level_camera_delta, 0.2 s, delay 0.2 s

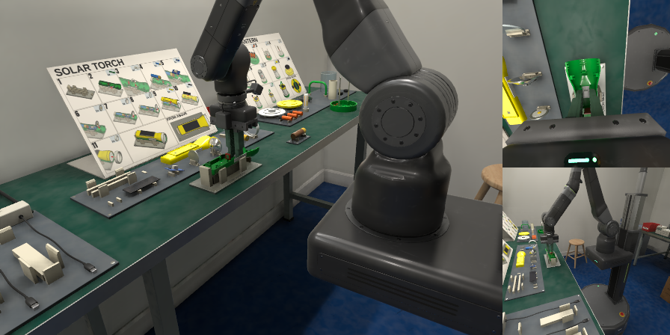R -55 324 810, -1 100 1, 80 1 -61, 12. Base. Camera 370, -2 41 91, 100 5 0

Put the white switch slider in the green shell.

R499497500500500500501 B500500500
